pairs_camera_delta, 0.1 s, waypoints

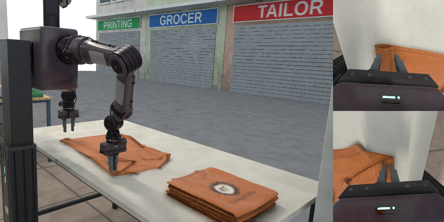R -239 255 1340, -4 98 17, -73 8 -68, 11. L -588 112 1802, -5 98 18, 73 -8 68, 37. Base. Camera 524, 5 -98 -18

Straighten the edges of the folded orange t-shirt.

R: position x=+4 y=-19 z=+5 rotation rx=+0.3 ry=+0.5 rz=+0.4 grip=+10 | L: position x=+1 y=+2 z=+0 rotation rx=+0.2 ry=+0.3 rz=+0.0 grip=+1 | base forward=+0 left=+0 turn_left=+0.0
